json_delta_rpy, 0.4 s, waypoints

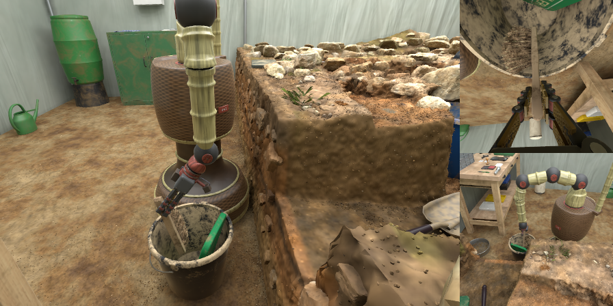R 275 -395 356, -41 -44 -80, 69 -72 5, 21. Camera 960 -746 955, -62 64 -46, 72 69 -2

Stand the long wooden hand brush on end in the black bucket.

{"arm": {"position": {"x": 0.1, "y": -15.4, "z": -81.2}, "rotation": {"roll": 4.5, "pitch": 1.6, "yaw": -9.0}, "grip": 0.00}}
